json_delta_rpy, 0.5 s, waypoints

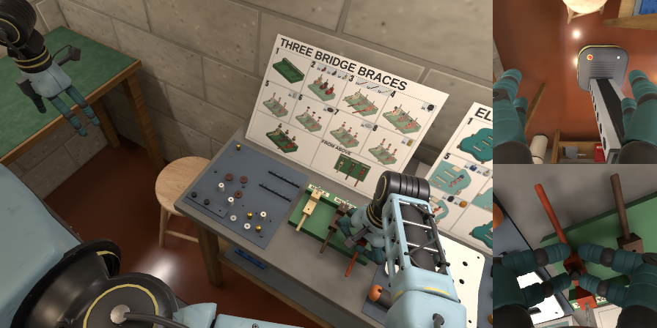R 460 -438 890, -1 1 -100, 38 92 0, 6, tips 19 -12 109, 19 11 108, -19 11 109, -19 -11 109. L 318 249 1047, 0 0 -100, 0 -100 0, 112, tips 19 66 131, 19 -66 131, -19 -66 131, -19 66 131. Base. Camera 93 -344 1553, 51 29 -81, 52 -86 2

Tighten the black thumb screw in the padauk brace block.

{"right": {"position": {"x": 3.3, "y": -20.1, "z": 0.2}, "rotation": {"roll": -0.2, "pitch": -0.1, "yaw": 64.9}, "grip": 0.00, "thumb": {"thumb_x": 0.0, "thumb_y": 3.8, "thumb_z": 0.5}, "index": {"index_x": 0.0, "index_y": -3.2, "index_z": 0.5}, "middle": {"middle_x": 0.0, "middle_y": -3.8, "middle_z": 0.3}, "ring": {"ring_x": 0.0, "ring_y": 4.0, "ring_z": 0.3}}, "left": {"position": {"x": -0.1, "y": 0.0, "z": 0.1}, "rotation": {"roll": 0.0, "pitch": -0.1, "yaw": 0.0}}, "base": {"forward": 0.1, "left": -0.1, "turn_left": 0.0}}
